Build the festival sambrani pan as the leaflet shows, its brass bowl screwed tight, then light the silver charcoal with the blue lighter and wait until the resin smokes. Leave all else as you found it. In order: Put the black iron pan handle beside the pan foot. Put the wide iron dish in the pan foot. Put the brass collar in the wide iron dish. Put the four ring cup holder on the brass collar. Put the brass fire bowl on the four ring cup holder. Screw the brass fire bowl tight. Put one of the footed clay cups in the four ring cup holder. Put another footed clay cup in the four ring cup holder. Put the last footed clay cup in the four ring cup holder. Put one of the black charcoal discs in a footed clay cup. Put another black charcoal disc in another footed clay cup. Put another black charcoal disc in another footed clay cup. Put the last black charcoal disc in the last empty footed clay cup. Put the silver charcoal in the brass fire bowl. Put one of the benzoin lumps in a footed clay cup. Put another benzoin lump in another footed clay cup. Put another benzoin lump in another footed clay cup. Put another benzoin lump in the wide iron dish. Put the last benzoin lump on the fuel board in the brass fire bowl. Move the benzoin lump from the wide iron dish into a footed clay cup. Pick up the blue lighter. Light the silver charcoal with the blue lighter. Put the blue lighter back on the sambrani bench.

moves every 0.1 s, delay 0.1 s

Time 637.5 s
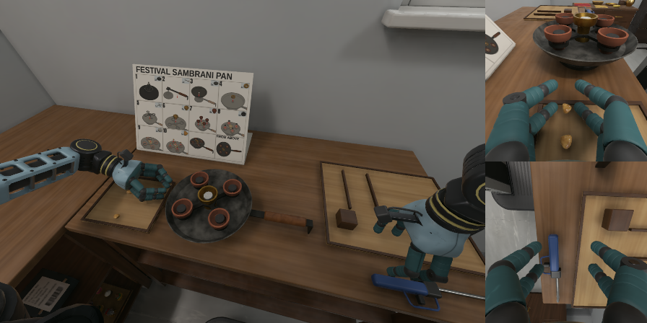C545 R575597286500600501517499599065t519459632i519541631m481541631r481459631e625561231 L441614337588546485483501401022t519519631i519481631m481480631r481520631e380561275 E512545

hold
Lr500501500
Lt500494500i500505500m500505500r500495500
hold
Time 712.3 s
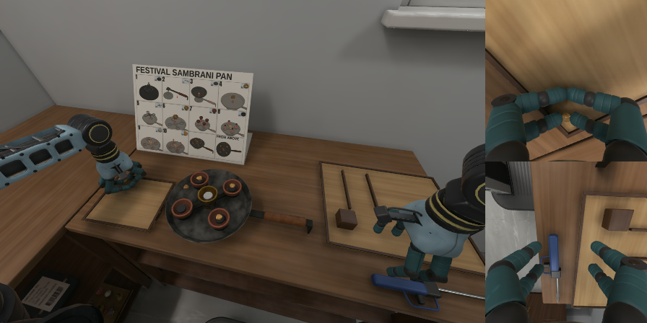C545 R575597286500600501517499599065t519459632i519541631m481541631r481459631e625561231 L409624345501600501428502430000t519507608i519493608m481488609r481513609e380558275 E512545

hold
L500501499500500500500
hold
Lr500497499
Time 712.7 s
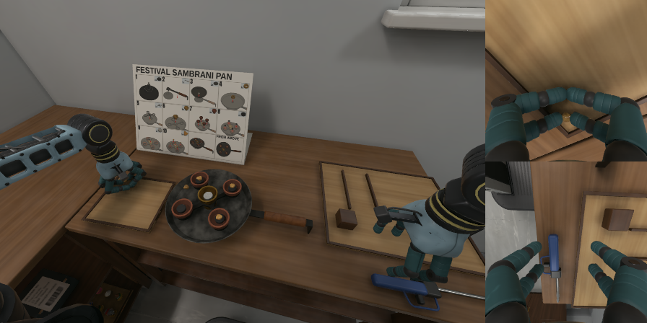C545 R575597286500600501517499599065t519459632i519541631m481541631r481459631e625561231 L409624345501600501428502430000t519507608i519493608m481488609r481513609e380558275 E512545

L500500500m500502499
L500499500
L500498499
L500496499i500501500
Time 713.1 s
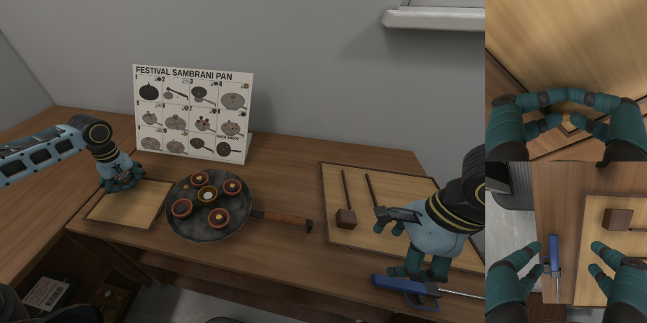C545 R575597286500600501517499599065t519459632i519541631m481541631r481459631e625561231 L409623345501600501428502430000t519507608i519493608m481488609r481513609e380558275 E512545

L500495499r500498499
L500495499
L501496499
L501497499
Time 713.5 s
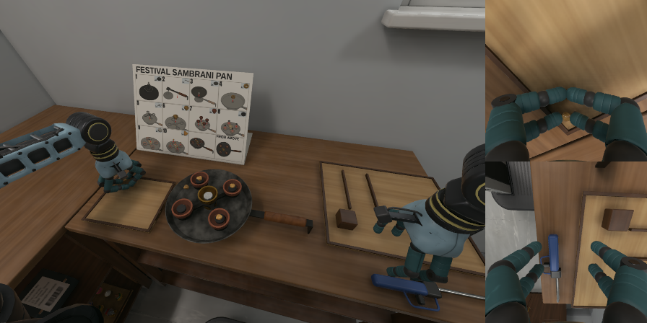C545 R575597286500600501517499599065t519459632i519541631m481541631r481459631e625561231 L409622345501600501428502430000t519507608i519493609m481488609r481513609e380558274 E512545

hold
L500498499
hold
hold
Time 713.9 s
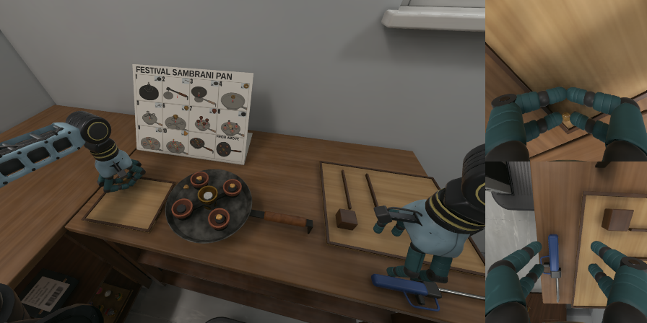C545 R575597286500600501517499599065t519459632i519541631m481541631r481459631e625561231 L409622345501600501428502430000t519507608i519493609m481488609r481513609e380558274 E512545

hold
hold
Lm500502499
hold
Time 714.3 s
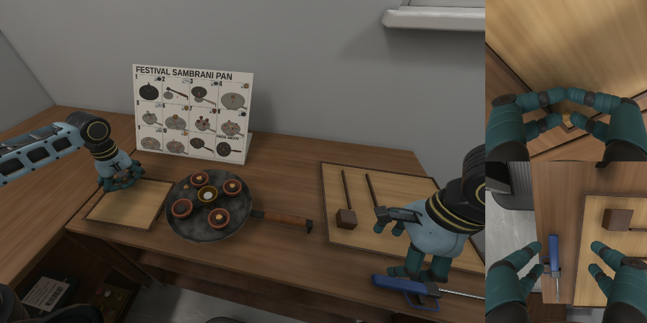C545 R575597286500600501517499599065t519459632i519541631m481541631r481459631e625561231 L409622345501600501428502430000t519507608i519493609m481488609r481513609e380558274 E512545

hold
hold
hold
hold
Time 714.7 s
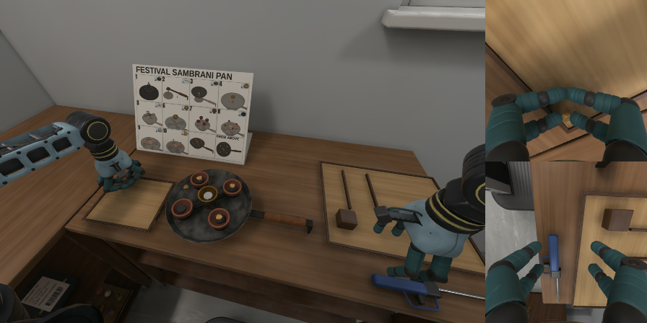C545 R575597286500600501517499599065t519459632i519541631m481541631r481459631e625561231 L409622345501600501428502430000t519507608i519493609m481488609r481513609e380558274 E512545

hold
hold
hold
hold
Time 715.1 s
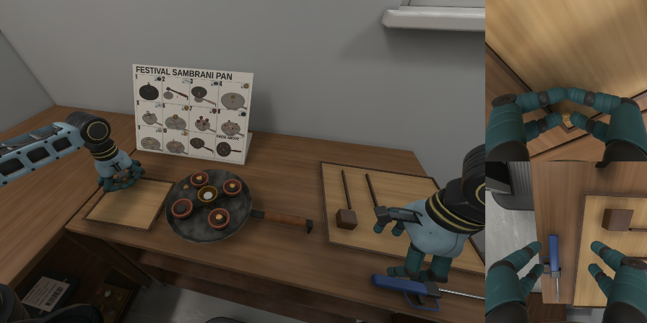C545 R575597286500600501517499599065t519459632i519541631m481541631r481459631e625561231 L409622345501600501428502430000t519507608i519493609m481488609r481513609e380558274 E512545

hold
hold
hold
hold
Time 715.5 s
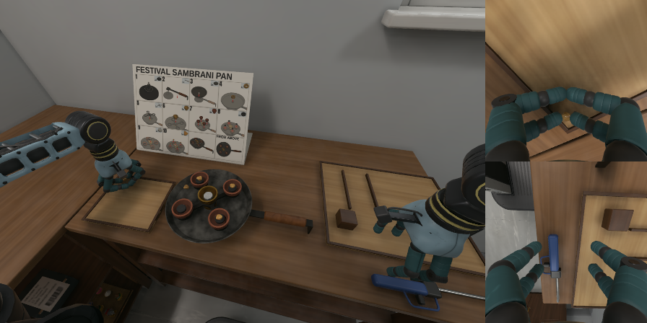C545 R575597286500600501517499599065t519459632i519541631m481541631r481459631e625561231 L409622345501600501428502430000t519507608i519493609m481488609r481513609e380558274 E512545

L502499499
L504499498
L506499496
L509498495
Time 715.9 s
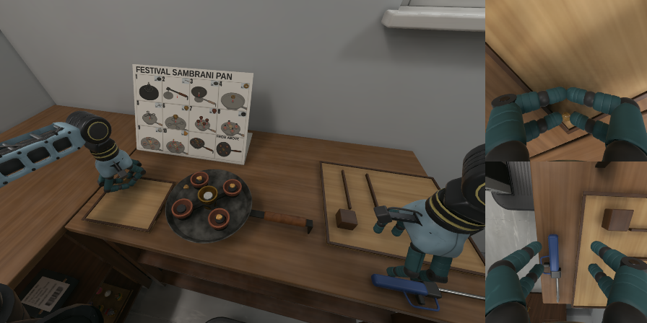C545 R575597286500600501517499599065t519459632i519541631m481541631r481459631e625561231 L409622345501600501428502430000t519507608i519493609m481488609r481513609e380558274 E512545

L512498493
L514497492
L516497491
L517496491
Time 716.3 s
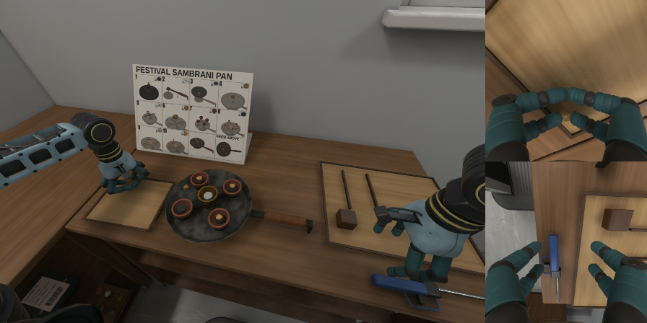C545 R575597286500600501517499599065t519459632i519541631m481541631r481459631e625561231 L413621343501600501428502430000t519507608i519493609m481488609r481513609e379558274 E512545

L518497491
L518497491500499500500
L518497492
L518496492
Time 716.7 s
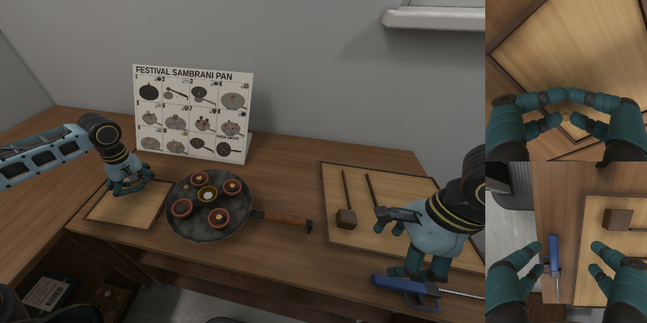C545 R575597286500600501517499599065t519459632i519541631m481541631r481459631e625561231 L419620340501600501429501430000t519507608i519493609m481488609r481513609e379558274 E512545

L519496492
L519496491
L518496491
L516497492500499500500
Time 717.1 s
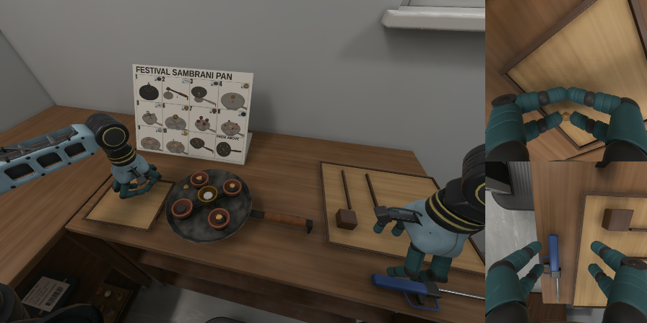C545 R575597286500600501517499599065t519459632i519541631m481541631r481459631e625561231 L426619337501600501429501430000t519507608i519493609m481488609r481513609e380558275 E512545

L514497493
L512498494
L509498495
L506498496
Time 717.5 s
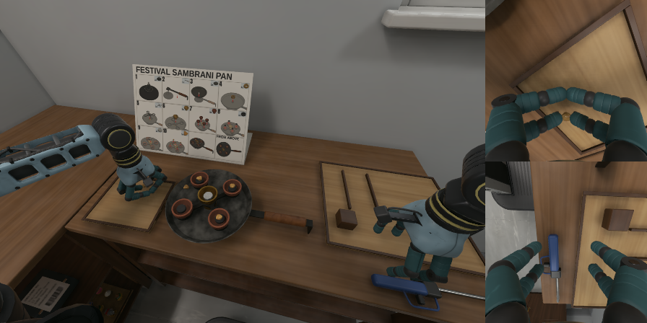C545 R575597286500600501517499599065t519459632i519541631m481541631r481459631e625561231 L430618336501600501430501429000t519507608i519493609m481488609r481513609e380559276 E512545

hold
hold
hold
hold
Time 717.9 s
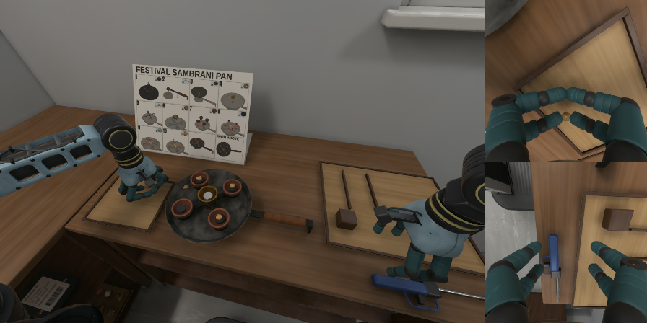C545 R575597286500600501517499599065t519459632i519541631m481541631r481459631e625561231 L431618335501600501430501429000t519507608i519493609m481488609r481513609e381559276 E512545

L501498499
L502497499
L504494498
L505492497
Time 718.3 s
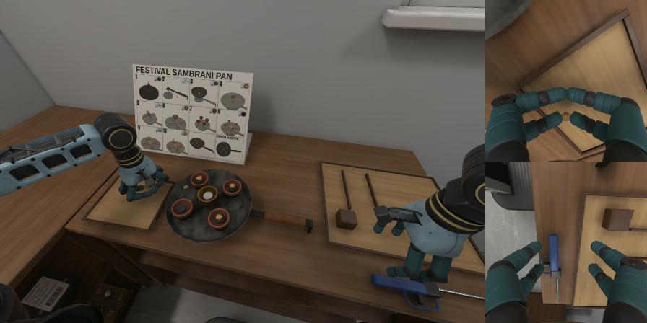C545 R575597286500600501517499599065t519459632i519541631m481541631r481459631e625561231 L431618335501600501430501429000t519507608i519493609m481488609r481513609e381559277 E512545

L507488496500499500500
L508486496
L510484495
L511484495
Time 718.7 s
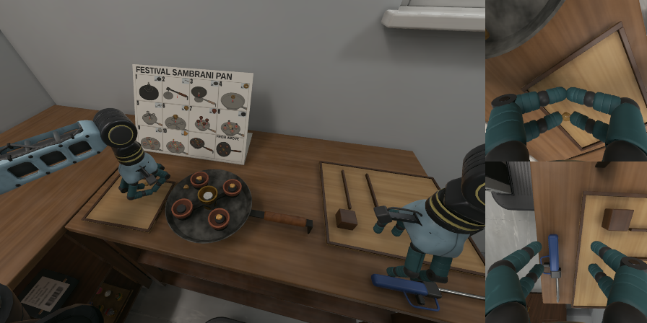C545 R575597286500600501517499599065t519459632i519541631m481541631r481459631e625561231 L434613334501600501430501428000t519507608i519493609m481488609r481513609e381558277 E512545

L512484494
L512484494500499500500
L513485494
L514486494500499500500
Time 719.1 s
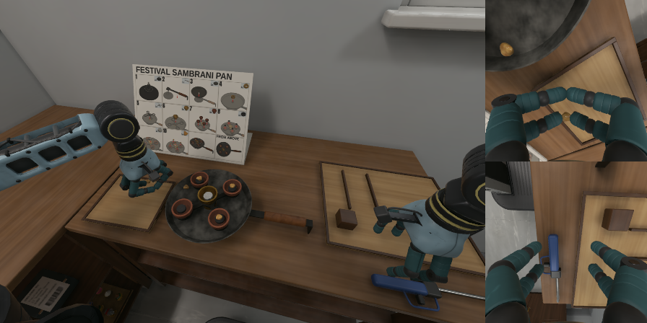C545 R575597286500600501517499599065t519459632i519541631m481541631r481459631e625561231 L437609332501600501431501428000t519507608i519493609m481488609r481513609e382558279 E512545

L515487493500499500500
L515487493500498500500
L516488493
L516489493
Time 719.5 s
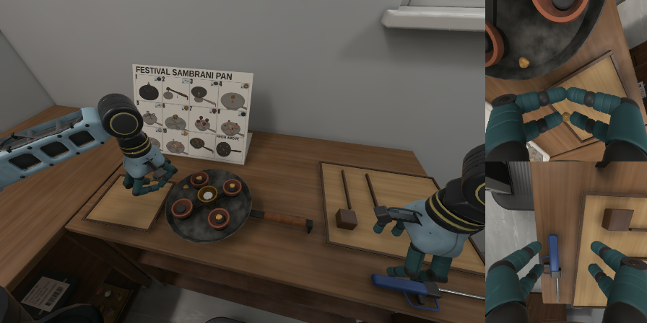C545 R575597286500600501517499599065t519459632i519541631m481541631r481459631e625561231 L442605331501600502432501427000t519507608i519493609m481488609r481513609e383558281 E512545

L516491493500499500500
L517492493
L517493493500498499500
L518494493e508498511
